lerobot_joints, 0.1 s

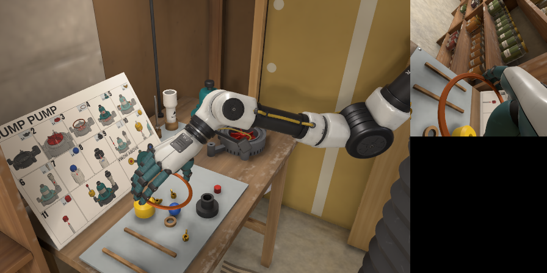R joints 16 14 92 38 -61 -49, 563 -248 929, 34 -4 -94, 70 67 23, 96, tips 14 -23 116, 21 116 118, 5 117 120, -12 112 119, -28 106 101. Torso joints 462. Base. Camera 525 313 1410, -8 -85 -52, -100 9 0
{"j1.pos": 15.7, "j2.pos": 13.7, "j3.pos": 92.1, "j4.pos": 38.4, "j5.pos": -61.4, "j6.pos": -49.4, "grip.pos": 100, "thumb_x.pos": 14.1, "thumb_y.pos": -22.9, "thumb_z.pos": 116.5, "index_x.pos": 21.2, "index_y.pos": 115.7, "index_z.pos": 118.3, "middle_x.pos": 4.9, "middle_y.pos": 116.7, "middle_z.pos": 120.1, "ring_x.pos": -12.4, "ring_y.pos": 111.6, "ring_z.pos": 118.9, "little_x.pos": -28.3, "little_y.pos": 105.8, "little_z.pos": 101.3, "t1.pos": 462.4, "forward.pos": 0.0, "left.pos": 0.0, "turn_left.pos": 0.0}

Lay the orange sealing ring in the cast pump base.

{"j1.pos": 15.8, "j2.pos": 13.7, "j3.pos": 92.1, "j4.pos": 38.4, "j5.pos": -61.4, "j6.pos": -49.4, "grip.pos": 100, "thumb_x.pos": 11.9, "thumb_y.pos": -19.5, "thumb_z.pos": 117.3, "index_x.pos": 20.7, "index_y.pos": 105.7, "index_z.pos": 122.0, "middle_x.pos": 5.2, "middle_y.pos": 108.9, "middle_z.pos": 122.1, "ring_x.pos": -11.7, "ring_y.pos": 108.2, "ring_z.pos": 120.1, "little_x.pos": -28.3, "little_y.pos": 105.8, "little_z.pos": 101.3, "t1.pos": 462.4, "forward.pos": -14.7, "left.pos": -23.1, "turn_left.pos": 0.5}
